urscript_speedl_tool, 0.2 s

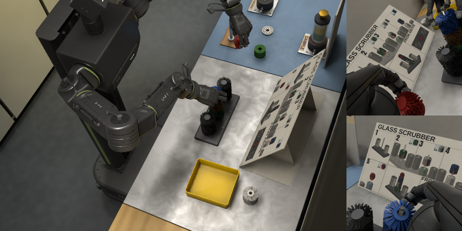R -30 1381 938, 21 87 45, 91 0 -42, 52, tips 13 8 104, 19 74 106, 5 72 105, -8 34 56, -18 33 50. L 73 1353 1153, 0 100 0, -48 0 88, 34, tips 11 -14 104, 20 -61 105, 5 -61 105, -9 -36 47, -18 -35 42. Base. Camera 1555, -11 84 53, 99 13 0

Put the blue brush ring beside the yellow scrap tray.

speedl(in_tool([0.000, 0.000, 0.000, 0.00, 0.00, 0.00]), a=5) # right
rq_move(116) # right
set_thumb([0.000, 0.014, 0.000]) # right
set_index([0.000, -0.012, 0.000]) # right
set_middle([0.000, -0.016, 0.000]) # right
set_ring([0.000, 0.000, 0.000]) # right
set_little([0.000, 0.000, 0.000]) # right
speedl(in_tool([0.000, 0.000, 0.000, 0.00, 0.00, 0.00]), a=5) # left
rq_move(194) # left
set_thumb([0.000, 0.000, 0.000]) # left
set_index([0.000, 0.000, 0.000]) # left
set_middle([0.000, 0.000, 0.000]) # left
set_ring([0.000, 0.000, 0.000]) # left
set_little([0.000, 0.000, 0.000]) # left
set_base([0.000, 0.000, 0.00])
